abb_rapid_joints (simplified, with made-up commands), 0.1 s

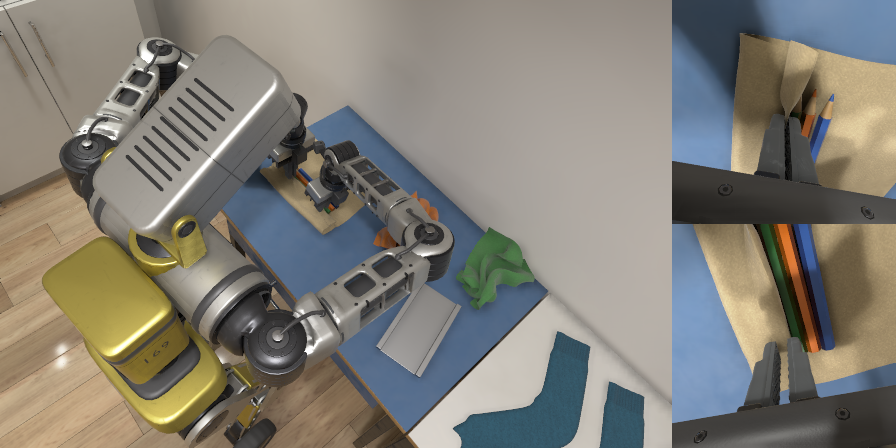R joints 89 15 -104 89 -87 68 -8, 432 16 838, -1 14 -99, 99 -14 -3, 9. L joints 85 38 -99 98 -93 77 142, 446 142 834, -2 -5 -100, 99 -14 -2, 2. Torso joints 371. Base. Camera -84 -361 1789, 45 28 -85, 67 -73 11
T_ROB_R: MoveAbsJ [89.2,14.5,-103.9,89.3,-87.5,68.1,-7.6], v10, fine, tool0;
T_ROB_R: g_MoveTo 9.0;
T_ROB_L: MoveAbsJ [85.1,37.8,-98.8,97.8,-92.8,77.1,142.3], v10, fine, tool0;
T_ROB_L: g_MoveTo 2.3;
Set_torso [370.5];
Set_base [0.0,0.0,0.0];

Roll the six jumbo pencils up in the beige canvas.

T_ROB_R: MoveAbsJ [90.1,14.9,-103.6,90.5,-87.5,68.6,-6.8], v50, fine, tool0;
T_ROB_R: g_MoveTo 19.0;
T_ROB_L: MoveAbsJ [87.1,38.5,-99.7,99.7,-91.9,77.1,143.3], v80, fine, tool0;
T_ROB_L: g_MoveTo 0.3;
Set_torso [369.5];
Set_base [0.1,0.0,0.0];
